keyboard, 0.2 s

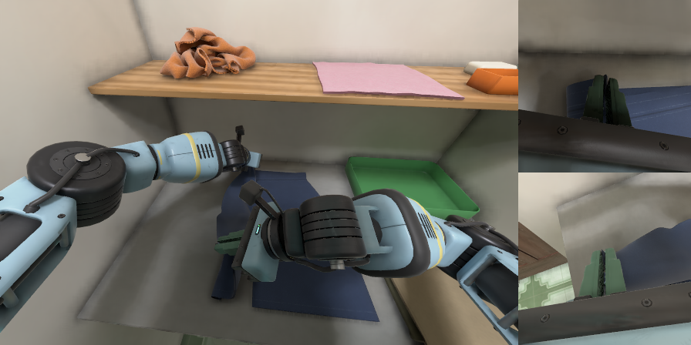R -68 340 170, -76 62 21, 26 0 97, 5. L -24 440 566, 27 63 73, 94 -1 -34, 6. Base. Head -3 42. Camera 1323, 0 67 74, 100 0 0

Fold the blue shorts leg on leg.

R> z2 L> a2
